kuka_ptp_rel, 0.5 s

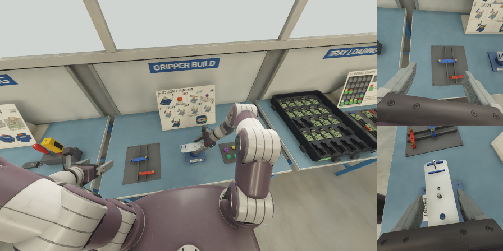R joints 15 45 52 63 -121 -53 -156, 437 -128 102, 0 71 -70, 100 0 0, 68. L joints 60 0 27 139 94 39 19, 308 336 308, 66 -12 -75, -20 -98 -1, 94. Torso joints 902. Base. Camera 15 -11 890, 60 -9 -80, -15 -99 0

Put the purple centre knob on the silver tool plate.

R: PTP_REL {A1 0.14, A2 1.67, A3 -11.83, A4 12.84, A5 1.71, A6 1.30, A7 -3.02}
L: PTP_REL {A1 0.21, A2 -1.72, A3 2.56, A4 -1.44, A5 -0.91, A6 0.04, A7 0.92}
